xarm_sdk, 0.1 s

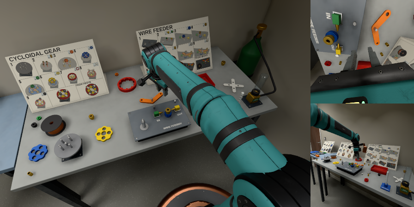R 597 58 118, 11 -13 -98, 87 49 3, 33. Camera 16 186 734, 64 -10 -76, -22 -97 -6
arm.set_servo_cartesian([596.6, 57.6, 117.6, 178.0, 9.8, 119.3])
arm.set_gripper_position(258)

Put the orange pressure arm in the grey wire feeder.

arm.set_servo_cartesian([654.4, 58.7, 96.4, 179.1, 16.9, 123.3])
arm.set_gripper_position(289)
